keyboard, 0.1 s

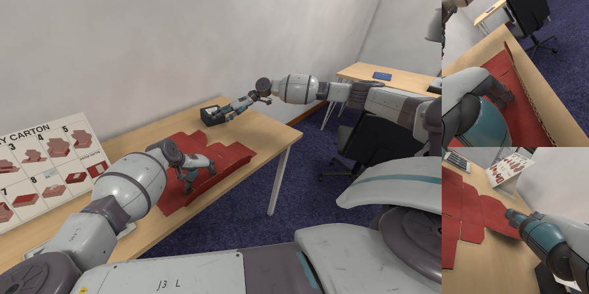R 59 601 966, -28 96 -6, -93 -28 -23, 41, tips 81 122 96, 38 176 120, 6 189 126. L -89 640 577, 1 100 5, -73 4 -68, 119, tips 21 15 152, 30 -130 154, 6 -130 155. Base. Camera 1480, 0 62 78, 100 1 0

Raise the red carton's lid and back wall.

R> z10 thumb 7 -3 -5 L> x10
